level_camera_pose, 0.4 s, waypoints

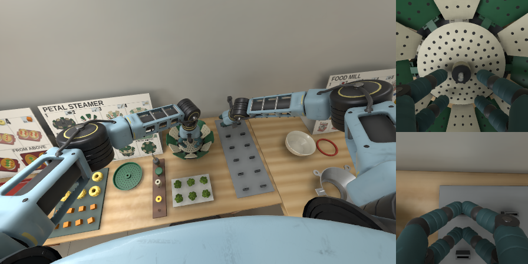R 146 638 474, -8 91 42, 98 0 19, 0, tips 18 -5 131, 19 6 132, -19 6 131, -19 -5 131. L -35 634 348, 0 100 -2, 100 0 2, 34, tips 19 25 131, 19 -25 131, -19 -24 131, -19 24 131. Base. Head -9 57. Camera 705, 0 84 54, 100 0 0
R537659368492591542598500519000t500500500i500500500m500500500r500500500 L491658337500600498600500502034t500500500i500500500m500500500r500500500 B500500500 E500500

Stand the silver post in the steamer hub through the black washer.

Rt500506497i500490495m500491496r500509496 L488645335500600498600500502039t500505500i500495500m500494500r500506500
